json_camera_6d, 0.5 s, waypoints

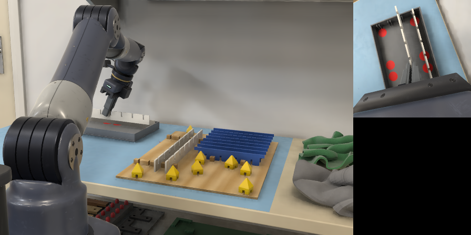R -232 -19 1401, -41 84 36, 39 -20 90, 3. Base. Camera 1171, 2 -97 -23
{"arm": {"position": [-0.232, -0.019, 1.401], "rotation": [-0.825, -0.509, 0.246, 0.391, -0.200, 0.898], "gripper": 0.003}, "base": [0.000, 0.000, 0.000]}

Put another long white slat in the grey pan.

{"arm": {"position": [-0.232, -0.012, 1.403], "rotation": [-0.825, -0.509, 0.245, 0.390, -0.200, 0.899], "gripper": 0.000}, "base": [0.000, 0.000, 0.000]}
